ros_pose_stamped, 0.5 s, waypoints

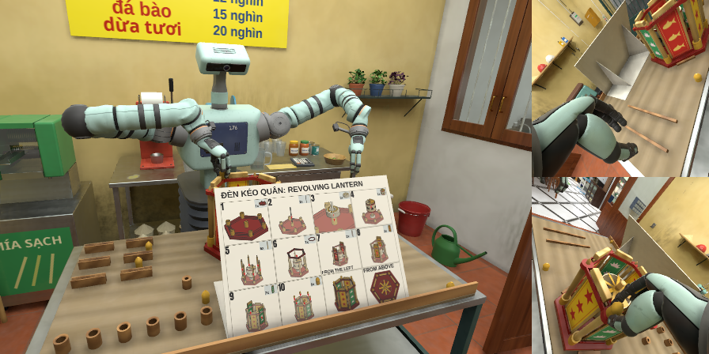R 381 -90 207, -1 13 -99, 90 43 5, 3, tips 11 28 103, 19 49 105, 5 38 53. L 409 367 192, 0 0 -100, -87 50 0, 29, tips 12 -19 104, 17 -60 106, 3 -60 105. Base. Camera 1237 -321 510, -87 38 -33, 39 92 3
right_pose: {position: {x: 0.3812, y: -0.0897, z: 0.2070}, orientation: {x: -0.532, y: -0.844, z: -0.052, w: 0.037}}
right_gripper: {position: 0.0032}
right_thumb: {thumb_x: 0.0106, thumb_y: 0.0278, thumb_z: 0.1033}
right_index: {index_x: 0.0186, index_y: 0.0494, index_z: 0.1053}
right_middle: {middle_x: 0.0054, middle_y: 0.0377, middle_z: 0.0531}
left_pose: {position: {x: 0.4089, y: 0.3668, z: 0.1923}, orientation: {x: -0.501, y: 0.865, z: -0.001, w: 0.001}}
left_gripper: {position: 0.0292}
left_thumb: {thumb_x: 0.0122, thumb_y: -0.0185, thumb_z: 0.1043}
left_index: {index_x: 0.0173, index_y: -0.0603, index_z: 0.1056}
left_middle: {middle_x: 0.0032, middle_y: -0.0603, middle_z: 0.1054}
base: {forward: 0.0000, left: 0.0000, turn_left: 0.000}

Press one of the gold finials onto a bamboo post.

right_pose: {position: {x: 0.3811, y: -0.0898, z: 0.2022}, orientation: {x: -0.532, y: -0.844, z: -0.051, w: 0.038}}
right_gripper: {position: 0.0000}
right_thumb: {thumb_x: 0.0177, thumb_y: 0.0439, thumb_z: 0.0982}
right_index: {index_x: 0.0167, index_y: 0.0322, index_z: 0.0980}
right_middle: {middle_x: 0.0054, middle_y: 0.0377, middle_z: 0.0530}
left_pose: {position: {x: 0.4095, y: 0.3666, z: 0.1923}, orientation: {x: -0.501, y: 0.866, z: -0.001, w: 0.000}}
left_gripper: {position: 0.0290}
left_thumb: {thumb_x: 0.0123, thumb_y: -0.0183, thumb_z: 0.1043}
left_index: {index_x: 0.0173, index_y: -0.0604, index_z: 0.1056}
left_middle: {middle_x: 0.0032, middle_y: -0.0596, middle_z: 0.1053}
base: {forward: 0.0001, left: 0.0000, turn_left: 0.000}
